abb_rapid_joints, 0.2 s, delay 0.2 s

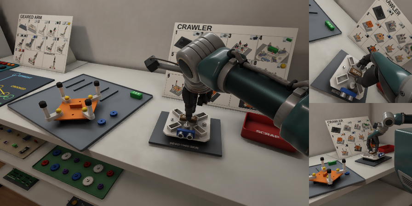R joints 100 37 -89 107 73 -67 47, 557 -3 74, 0 0 -100, 89 46 0, 27, tips 15 26 124, 24 68 126, 6 68 125, -10 40 66, -21 39 59. Torso joints 548. Camera 171 -230 377, 62 59 -53, 68 -73 -1
MoveAbsJ [99.5,37.3,-89.4,106.5,73.0,-66.9,46.5], vmax, fine, tool0;
g_MoveTo 27.2;
Set_thumb [15.0,25.6,124.2];
Set_index [24.0,67.7,125.7];
Set_middle [6.4,67.8,125.0];
Set_ring [-9.8,40.0,65.8];
Set_little [-21.5,39.3,59.3];
Set_torso [548.4];

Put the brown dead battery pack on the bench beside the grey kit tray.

MoveAbsJ [98.1,37.4,-90.0,107.1,71.1,-65.9,47.3], vmax, fine, tool0;
g_MoveTo 27.4;
Set_thumb [14.6,25.4,124.1];
Set_index [23.3,67.7,124.8];
Set_middle [6.4,68.0,125.0];
Set_ring [-9.9,40.0,65.8];
Set_little [-21.1,39.4,59.2];
